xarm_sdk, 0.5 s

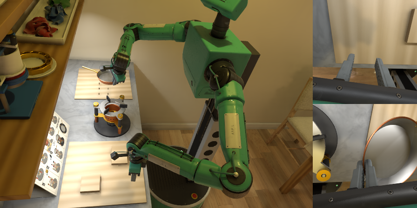R 526 -141 204, 16 -34 -93, 36 -85 38, 4. L 445 409 101, 0 0 -100, -17 -99 0, 42. Base. Camera 562 965 1015, -21 -73 -65, -98 15 14
right.set_servo_cartesian([525.8, -141.3, 204.0, 157.9, -0.6, 23.4])
right.set_gripper_position(34)
left.set_servo_cartesian([445.2, 408.9, 100.6, -179.8, 0.1, -9.7])
left.set_gripper_position(323)
base.move(0.0, 0.0, 0.0)

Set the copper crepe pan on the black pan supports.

right.set_servo_cartesian([535.1, -82.8, 208.7, 157.7, -0.4, 6.7])
right.set_gripper_position(0)
left.set_servo_cartesian([445.1, 408.8, 100.6, -179.7, 0.1, -9.7])
